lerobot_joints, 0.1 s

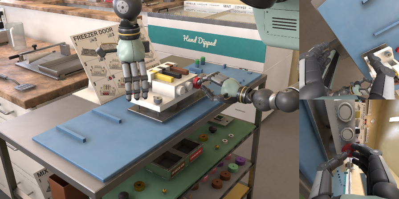R joints -20 17 -64 105 66 14 3, 379 -54 98, 100 0 0, 0 0 100, 10, tips 0 -13 143, 23 14 146, 0 15 146, -23 13 146. L joints 121 60 -128 130 -73 5 -60, 403 301 203, 1 0 -100, 82 -58 1, 98, tips 0 59 145, 23 -58 147, 0 -57 147, -23 -58 147. Torso joints 895. Base. Camera -231 930 566, 61 -67 -42, -75 -66 -4
{"right_j1.pos": -20.1, "right_j2.pos": 16.5, "right_j3.pos": -64.3, "right_j4.pos": 105.3, "right_j5.pos": 66.0, "right_j6.pos": 13.6, "right_j7.pos": 2.9, "right_grip.pos": 8, "right_thumb_x.pos": 0.0, "right_thumb_y.pos": -12.9, "right_thumb_z.pos": 143.1, "right_index_x.pos": 23.0, "right_index_y.pos": 13.7, "right_index_z.pos": 146.5, "right_middle_x.pos": 0.0, "right_middle_y.pos": 14.6, "right_middle_z.pos": 145.9, "right_ring_x.pos": -23.0, "right_ring_y.pos": 13.2, "right_ring_z.pos": 145.7, "left_j1.pos": 121.3, "left_j2.pos": 60.2, "left_j3.pos": -127.9, "left_j4.pos": 129.7, "left_j5.pos": -72.5, "left_j6.pos": 5.0, "left_j7.pos": -60.0, "left_grip.pos": 78, "left_thumb_x.pos": 0.0, "left_thumb_y.pos": 58.9, "left_thumb_z.pos": 145.3, "left_index_x.pos": 23.0, "left_index_y.pos": -57.9, "left_index_z.pos": 146.8, "left_middle_x.pos": 0.0, "left_middle_y.pos": -57.2, "left_middle_z.pos": 147.0, "left_ring_x.pos": -23.0, "left_ring_y.pos": -57.9, "left_ring_z.pos": 146.7, "t1.pos": 895.0, "forward.pos": 0.0, "left.pos": 0.0, "turn_left.pos": 0.0}

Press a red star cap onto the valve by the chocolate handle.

{"right_j1.pos": -19.2, "right_j2.pos": 16.3, "right_j3.pos": -63.6, "right_j4.pos": 105.0, "right_j5.pos": 65.3, "right_j6.pos": 12.6, "right_j7.pos": 3.1, "right_grip.pos": 11, "right_thumb_x.pos": 0.0, "right_thumb_y.pos": -17.0, "right_thumb_z.pos": 145.3, "right_index_x.pos": 23.0, "right_index_y.pos": 14.9, "right_index_z.pos": 146.8, "right_middle_x.pos": 0.0, "right_middle_y.pos": 14.6, "right_middle_z.pos": 146.5, "right_ring_x.pos": -23.0, "right_ring_y.pos": 14.8, "right_ring_z.pos": 146.4, "left_j1.pos": 121.3, "left_j2.pos": 60.2, "left_j3.pos": -127.9, "left_j4.pos": 129.7, "left_j5.pos": -72.5, "left_j6.pos": 5.0, "left_j7.pos": -60.0, "left_grip.pos": 79, "left_thumb_x.pos": 0.0, "left_thumb_y.pos": 59.3, "left_thumb_z.pos": 145.2, "left_index_x.pos": 23.0, "left_index_y.pos": -57.5, "left_index_z.pos": 146.7, "left_middle_x.pos": 0.0, "left_middle_y.pos": -57.6, "left_middle_z.pos": 147.0, "left_ring_x.pos": -23.0, "left_ring_y.pos": -57.7, "left_ring_z.pos": 146.5, "t1.pos": 895.0, "forward.pos": 0.0, "left.pos": 0.0, "turn_left.pos": 0.0}
